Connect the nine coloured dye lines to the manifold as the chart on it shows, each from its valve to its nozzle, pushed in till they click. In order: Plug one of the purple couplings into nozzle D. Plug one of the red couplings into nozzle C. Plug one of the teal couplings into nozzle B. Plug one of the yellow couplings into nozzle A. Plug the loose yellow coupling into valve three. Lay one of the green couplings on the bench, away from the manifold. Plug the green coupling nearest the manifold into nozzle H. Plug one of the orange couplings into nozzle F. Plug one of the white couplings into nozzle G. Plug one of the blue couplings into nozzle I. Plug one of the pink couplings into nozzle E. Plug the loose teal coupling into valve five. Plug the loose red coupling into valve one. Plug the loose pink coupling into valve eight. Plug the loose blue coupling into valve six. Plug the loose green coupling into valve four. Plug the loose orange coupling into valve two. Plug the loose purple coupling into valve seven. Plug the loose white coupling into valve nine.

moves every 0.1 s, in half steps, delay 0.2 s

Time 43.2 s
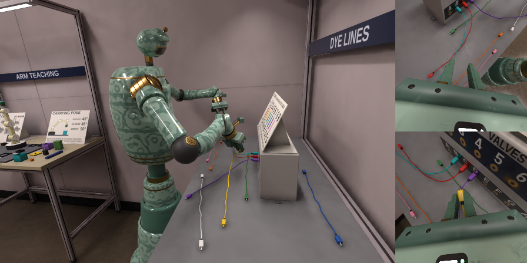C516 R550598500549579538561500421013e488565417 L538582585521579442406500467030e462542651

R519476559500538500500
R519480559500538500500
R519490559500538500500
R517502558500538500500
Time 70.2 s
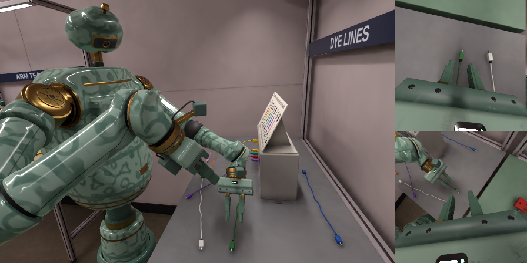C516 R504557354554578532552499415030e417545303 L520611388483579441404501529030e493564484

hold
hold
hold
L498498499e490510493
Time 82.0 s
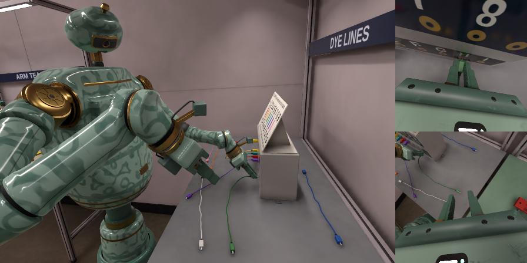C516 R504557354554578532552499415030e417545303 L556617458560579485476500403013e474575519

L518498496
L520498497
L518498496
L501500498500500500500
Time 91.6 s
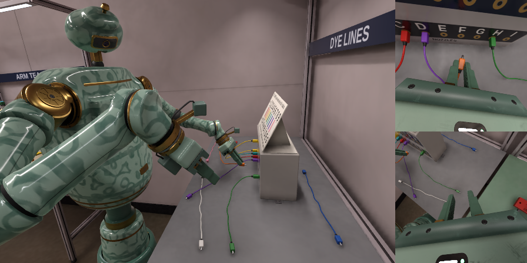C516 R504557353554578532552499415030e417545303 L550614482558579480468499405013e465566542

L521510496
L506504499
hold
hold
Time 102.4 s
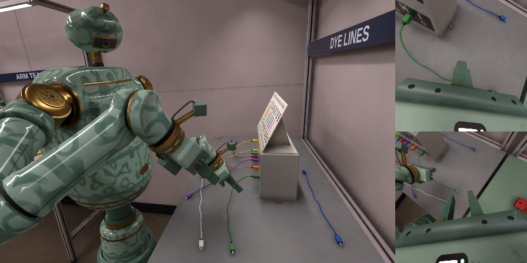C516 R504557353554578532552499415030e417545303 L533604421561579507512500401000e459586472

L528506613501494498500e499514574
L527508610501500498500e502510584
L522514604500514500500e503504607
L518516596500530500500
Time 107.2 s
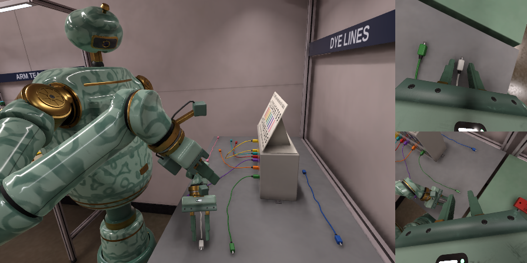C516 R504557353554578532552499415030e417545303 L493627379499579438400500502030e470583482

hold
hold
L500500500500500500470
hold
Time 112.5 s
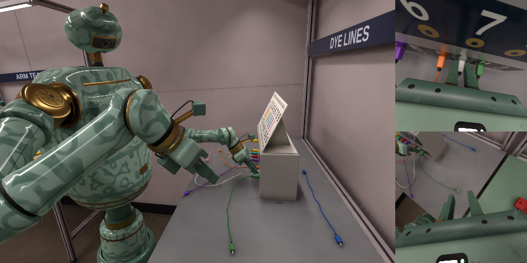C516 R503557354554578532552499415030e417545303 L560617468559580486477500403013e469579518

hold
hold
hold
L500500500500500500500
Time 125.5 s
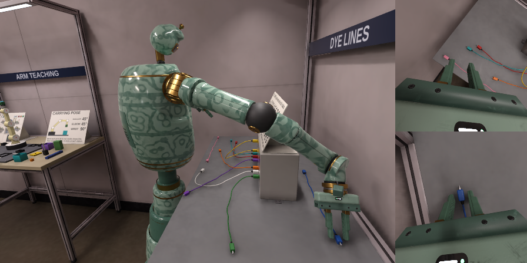C516 R597628377488588453403500524029e545537405 L520582624562578510516500401030e416558622

R500500500
hold
R499496502
R501474508
R502446514500498500500
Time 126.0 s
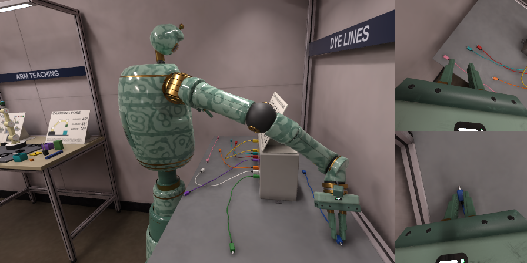C516 R597629377488588453403500524013e545537405 L520582624562578510516500401030e416558622

R495416514500490500500
R485398506500480500500
R480390500500474500500
R478390496499472502500
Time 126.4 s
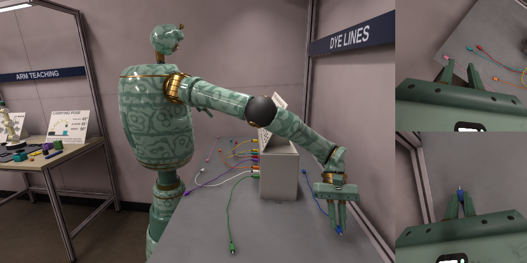C516 R596613379492588452401501517013e540527395 L520582624562578510516500401030e416558622

R476388495499470502500
R476390495499470502500
R476388495499470502500
R476388495499470502500
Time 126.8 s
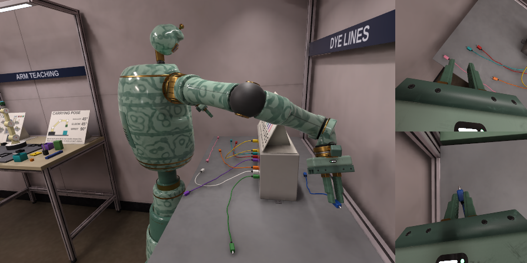C516 R592590379503587452400501495013e526518382 L520582624562578510516500401030e416558622

R480392497499468502500
R482392501499466502500e450494477
R484394505499464502500e456500482
R487396508499462502500e462502487
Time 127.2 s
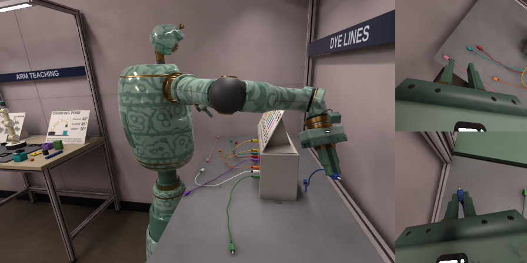C516 R588570379513587453403501475013e513515376 L520582624562578510516500401030e416558622

R487398510500460503500e472500491
R487398510502460501500e478500493
R486396512500460500500e485500496
R486398512499462502500e497498500
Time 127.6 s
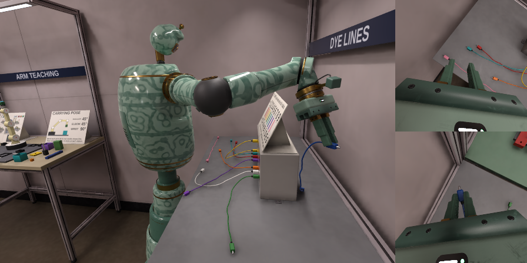C516 R585548381525587458414500449013e506515374 L520582624562578510516500401030e416558622

R486398512499462502500
R489402512499462502500
R490422510500470500500
R492448507500480500500
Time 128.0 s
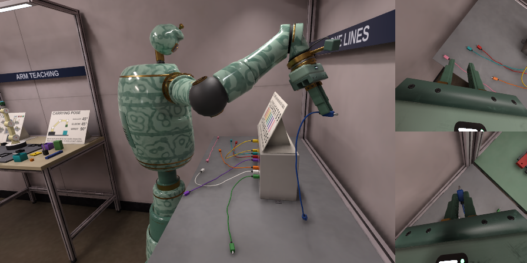C516 R582527383535587466431500428013e506514374 L520582624562578510516500401030e416558622

R498474503500490500500
hold
R500498500
hold
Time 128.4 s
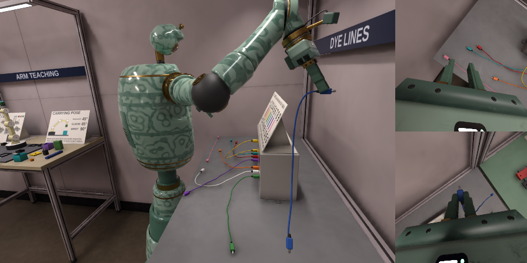C516 R581517384539587471441500419013e507513374 L520582624562578510516500401030e416558622

hold
B499504496
B495510488
B491518477
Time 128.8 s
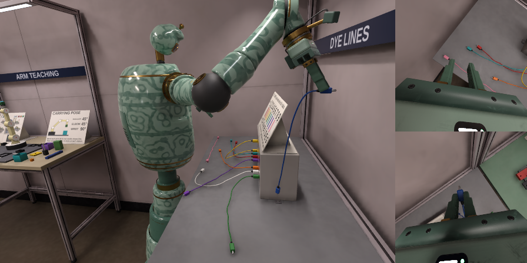C516 R580517384539587471441500419013e506513374 L520582624562578510516500401030e416558623

B488526467
B486532459
B483537452
B482541448
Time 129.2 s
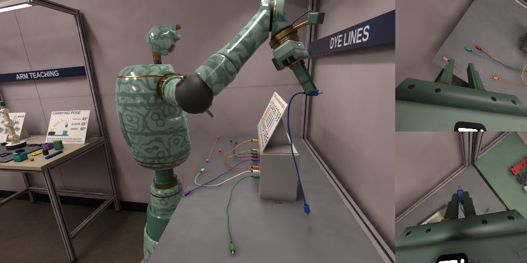C516 R564517381537587468435500424013e487513377 L522581624562578506509500400030e419558632

B482542447
B482540449
B483537452
B485533457
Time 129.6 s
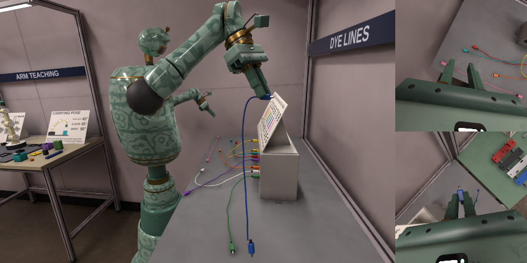C516 R531517378532587463424500435013e454513386 L526582625563578496494500400030e426558648

B488527466
B491519476
B495511487
hold
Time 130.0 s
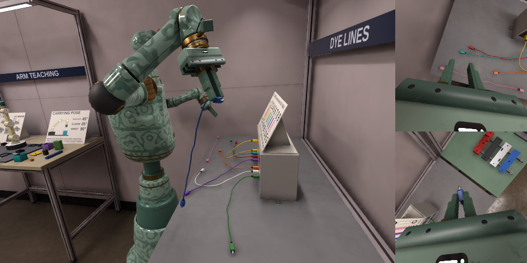C516 R507517379528587460417500444013e433513394 L529582625562578489483500402030e432558658

hold
hold
hold
hold
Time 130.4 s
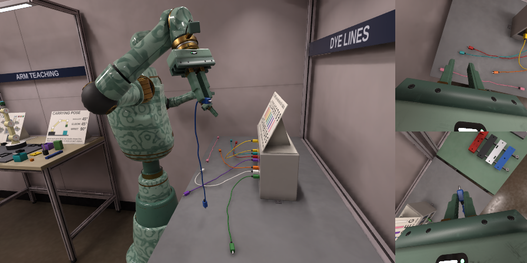C516 R504518379527587459416500445013e431513395 L530582625561578488481500402030e432558659

hold
hold
hold
hold
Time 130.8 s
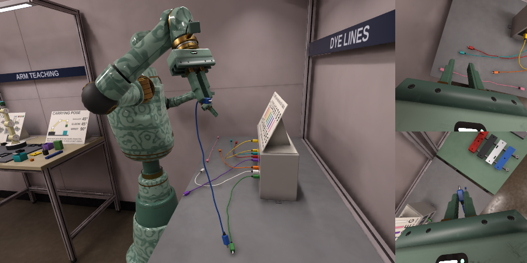C516 R504517379527587459417500445013e431513395 L530582625562578488481500402030e432558659

hold
hold
hold
hold
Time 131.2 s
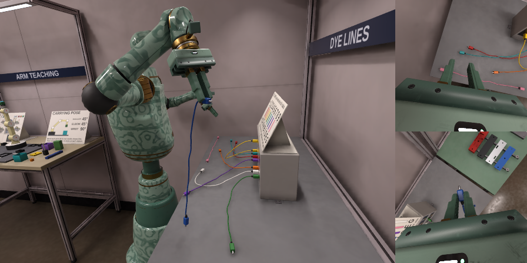C516 R504517379527587459417500445013e431513395 L530582625562578488481500402030e432558659

hold
hold
hold
hold
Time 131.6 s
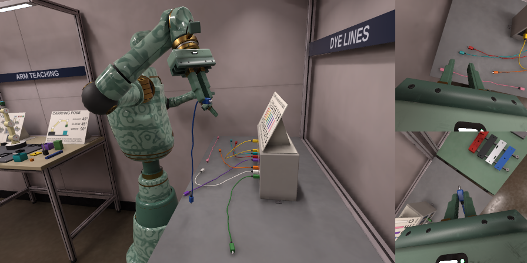C516 R504517379527587459417500445013e431513395 L530582625562578488481500402030e432558659

hold
hold
hold
hold
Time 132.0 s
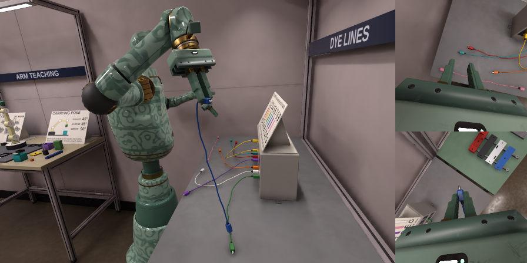C516 R504517379527587459417500445013e431513395 L530582625562578488481500402030e432558659

hold
hold
hold
hold
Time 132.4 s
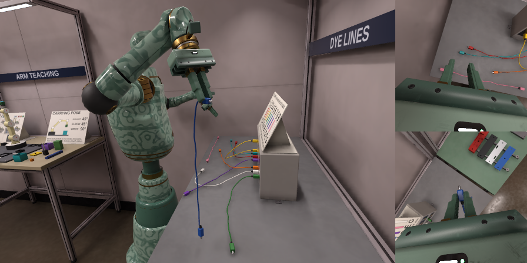C516 R504517379527587459417500445013e431513395 L530582625562578488481500402030e432558659

hold
hold
hold
hold
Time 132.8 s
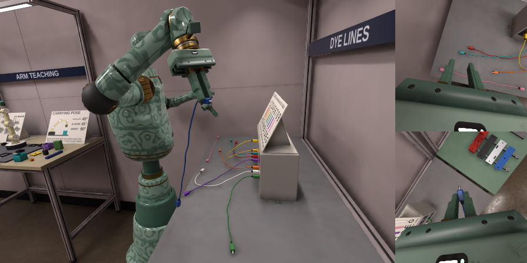C516 R504517379527587459417500445013e431513395 L530582625562578488481500402030e432558659

hold
hold
hold
hold
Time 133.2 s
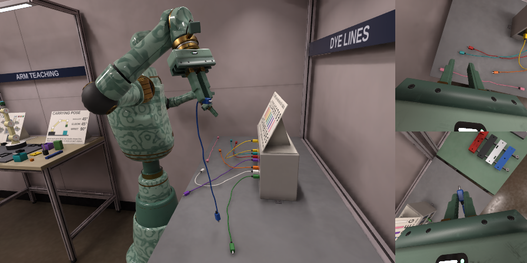C516 R504517379527587459417500445013e431513395 L530582625562578488481500402030e432558659

hold
hold
hold
hold
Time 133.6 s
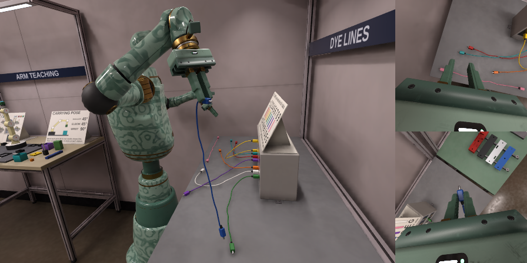C516 R504517379527587459417500445013e431513395 L530582625562578488481500402030e432558659

hold
hold
hold
hold
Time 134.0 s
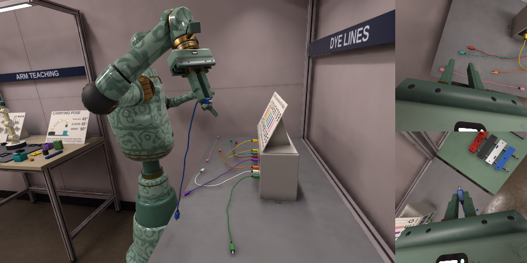C516 R504517379527587459417500445013e431513395 L530582625562578488481500402030e432558659

hold
R490522513500496500500
R481546526500492500500
R472568537500488500500
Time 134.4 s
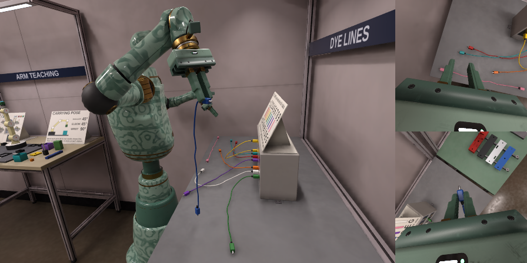C516 R503519380527587459417500444013e430513395 L530582625562578488481500402030e432558659

R475582544503484500500e442536511 Le500500500
R491590548503482500500e457540510 Le500500500
R512594551502480501500e476534509
R526594552502480501500e489526504
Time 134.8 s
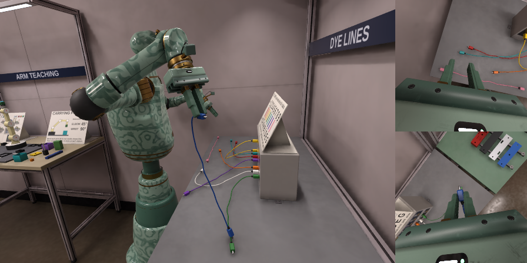C516 R499533387531587462422500437013e419520397 L530582625562578488481500402030e432558659

R531590553503480500500e498522503
R531588553501480498500e506518502
R532586554501478498500e513510500
R537586555500478500500e522502494
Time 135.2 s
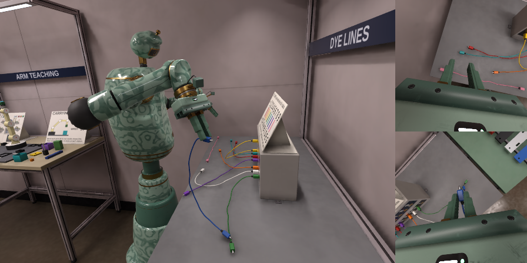C516 R505552398535587467432500427013e418524398 L530581625562578488481500402030e432557659

R541582558500478500500e536496492
R545580561500478500500e552492491
R545580561501478498500
R543578560503478500500
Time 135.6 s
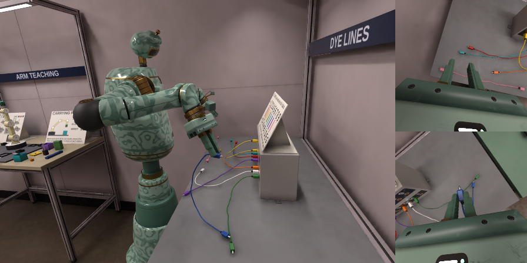C516 R514573411540587473446499416013e426524396 L530582625562578488481500402030e432558659

R543574562503480500500
R545570566500480500500
R546570572500480500500
R545568576500480500500
